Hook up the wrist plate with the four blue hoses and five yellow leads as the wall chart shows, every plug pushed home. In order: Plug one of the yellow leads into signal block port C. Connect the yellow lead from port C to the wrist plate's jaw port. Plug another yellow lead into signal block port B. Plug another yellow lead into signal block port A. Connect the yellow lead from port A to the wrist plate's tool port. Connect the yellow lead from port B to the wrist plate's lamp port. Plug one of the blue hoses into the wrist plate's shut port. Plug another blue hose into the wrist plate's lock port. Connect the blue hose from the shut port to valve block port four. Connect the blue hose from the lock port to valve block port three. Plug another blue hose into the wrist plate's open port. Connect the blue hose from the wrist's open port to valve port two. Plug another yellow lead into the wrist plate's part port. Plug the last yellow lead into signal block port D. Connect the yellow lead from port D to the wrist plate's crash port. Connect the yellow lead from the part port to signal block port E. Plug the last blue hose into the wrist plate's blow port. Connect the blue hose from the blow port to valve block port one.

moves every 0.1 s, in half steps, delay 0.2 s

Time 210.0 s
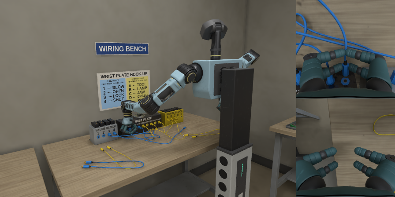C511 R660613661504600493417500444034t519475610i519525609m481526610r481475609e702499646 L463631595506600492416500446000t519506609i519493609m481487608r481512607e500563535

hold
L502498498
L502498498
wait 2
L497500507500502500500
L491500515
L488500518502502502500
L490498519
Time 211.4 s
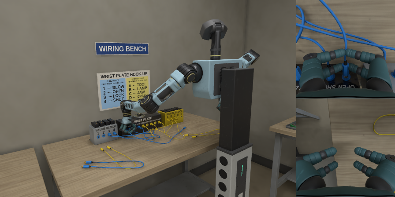C511 R660613661504600493417500444034t519475610i519525609m481526610r481475609e702499646 L461631599505600492416500446000t519506609i519493609m481488607r481512607e500563540

L488500518
hold
hold
L497500506
L502500498
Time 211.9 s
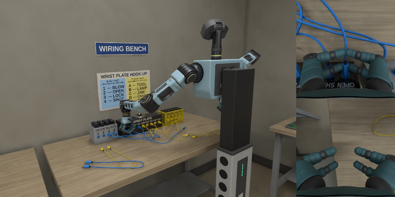C511 R660613660504600493417500444034t519475610i519525609m481526610r481475609e702499646 L460631600504600493416500446000t519506609i519493609m481487608r481512608e500563544

L505498495
hold
L505498497
hold
hold
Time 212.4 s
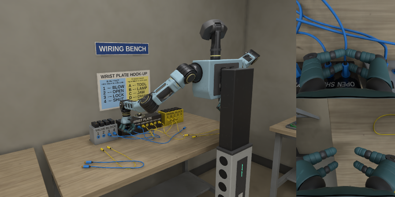C511 R660613661504600493417500444034t519475610i519525609m481526610r481475609e702499646 L459631601504600493416500446000t519506609i519493609m481487608r481512608e500563543

hold
hold
Li500513489r500488492
Lt500498496i500506493m500507495r500494495
Lt500510500i500493499m500496500r500504500
Lt500515500i500483500m500488501r500512501
